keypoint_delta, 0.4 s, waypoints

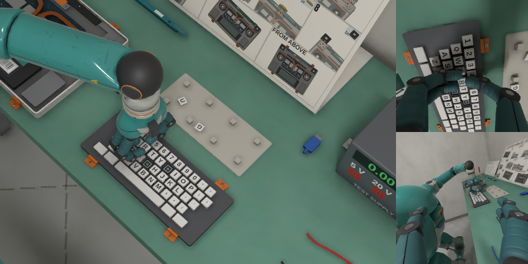R 227 879 166, -73 10 68, 67 31 67, 126, tips 0 -75 146, 12 74 147, -12 74 147. L -44 1069 551, 0 100 0, 82 -1 57, 7, tips 0 14 130, 12 -8 130, -12 -12 131. Base. Camera 1083, 4 88 48, 100 -5 0

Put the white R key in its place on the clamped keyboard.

R500500500 L500500501506500501494500494t500504500i500496500m500496500 B500500500
